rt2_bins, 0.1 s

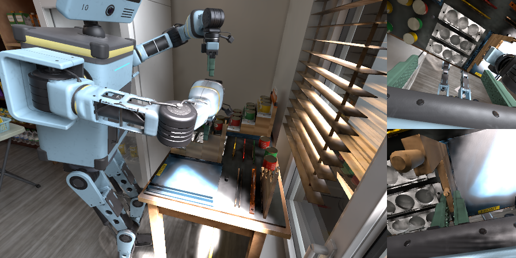R 444 -34 145, -7 -7 -99, -27 -96 9, 9. L 462 146 389, 0 -1 -100, 0 -100 1, 110. Base. Camera 381 -741 551, 1 89 -46, 100 0 2

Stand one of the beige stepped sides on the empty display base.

0 127 126 127 132 126 128 254 128 128 128 128 128 128 0 128 128 128
